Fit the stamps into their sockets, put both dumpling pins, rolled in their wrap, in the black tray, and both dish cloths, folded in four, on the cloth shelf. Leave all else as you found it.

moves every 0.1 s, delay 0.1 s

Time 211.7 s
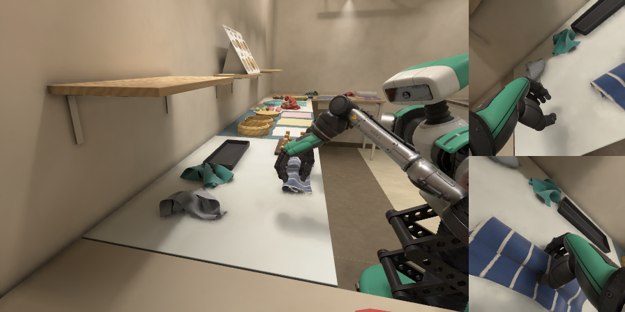C519 R556597484501600500403501525045t515514625i521575625m504575625r488574621l472571609e623559551 L542573418500600500597500475032t515477624i521430625m504430625r487430621l472427609e606560344

R501492500
R501491500
R501491500
R500491500
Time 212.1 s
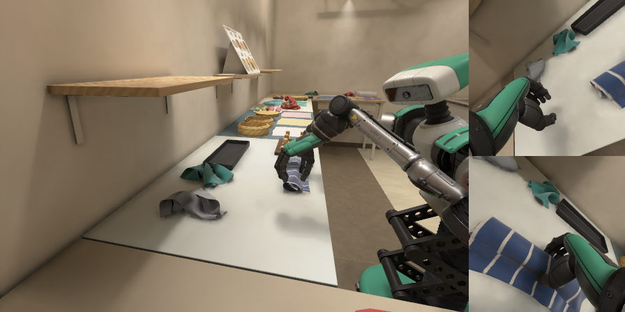C519 R556594484501600500403501525045t515515625i521575625m504575625r488575622l472571610e623558551 L542573418500600500597500475032t515477624i521430625m504430625r487430621l472427609e606560344

R500491500e500493499
R500493499
R501494499
R501497500
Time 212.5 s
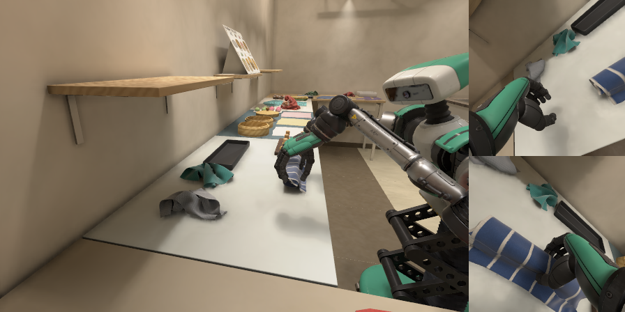C519 R556591484500600500403500525045t515515625i521575625m504575625r488575622l472571610e623556551 L542573418500600500597500474032t515477624i521430625m504430625r487430621l472427609e606559344

R500498501
hold
hold
hold
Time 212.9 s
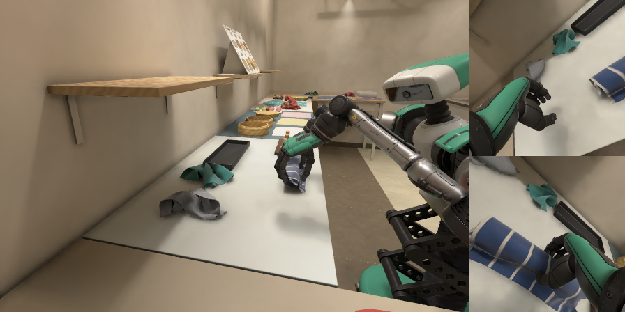C519 R556590484501600500403500525045t515515625i521575625m504575625r488575622l472571610e623556551 L542573418500600500597500475032t515477624i521430625m504430625r487430621l472427609e606559344

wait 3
R500497500
R500496501
R498493501
R497491502
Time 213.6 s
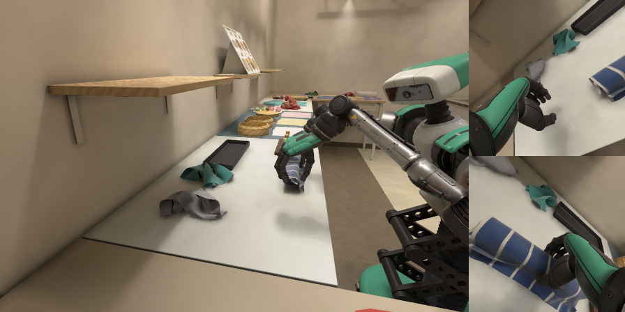C519 R555589484501600500403501525045t515515625i521575625m504575625r488575622l472571610e623556551 L542573418500600500597500475032t515477624i521430625m504430625r487430621l472427609e606559344

R496488503
R496486504
R495484503
R494483502
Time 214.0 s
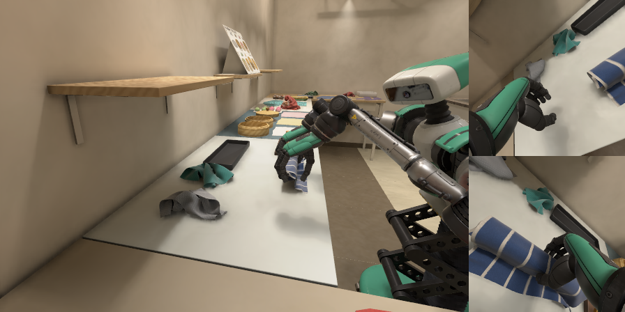C519 R553584486501600500403501525045t515515625i521575625m504575625r488575622l472571610e622554551 L542573418500600500597500475032t515477624i521430625m504430625r487430621l472427609e606559344

R493484504
R492485506
R491486508
R490487510
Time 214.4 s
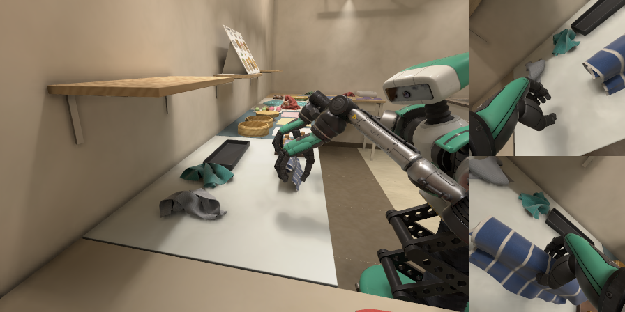C519 R550578488501600500403501525045t515515625i521575625m504575625r488575622l472571610e622551549 L542573418500600500597500475032t515477624i521430625m504430625r487430621l472427609e606559344

R488489511
R486491512e501494500
R485492513
R485492514
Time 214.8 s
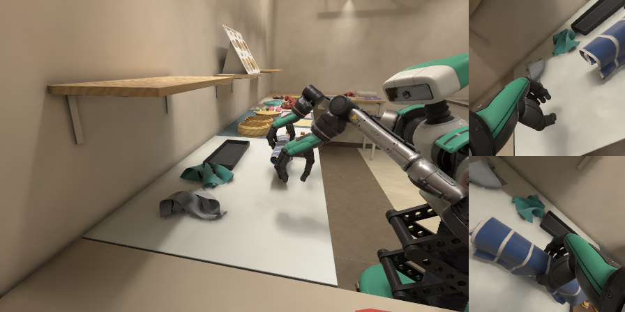C519 R544574493501600500403501525045t515515625i521575625m504575625r488575622l472571610e622549549 L542573418500600500597500475032t515477624i521430625m504430625r487430621l472427609e606560344

R486492512
R486492510
R488493507
R491494506
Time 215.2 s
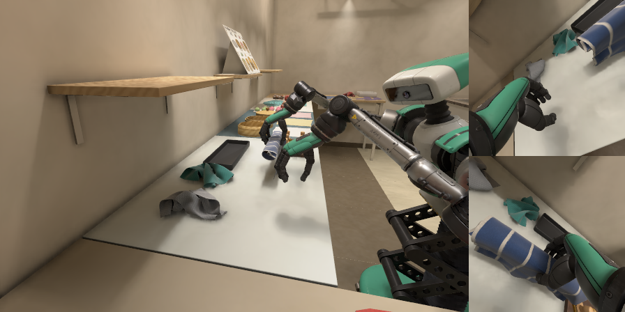C519 R538571498501600500403501525045t515515625i521575625m504575625r488575622l472571610e621548548 L542573418500600500597500475032t515477624i521430625m504430625r487430621l472427609e606560344

R495495504
R497496503
hold
hold
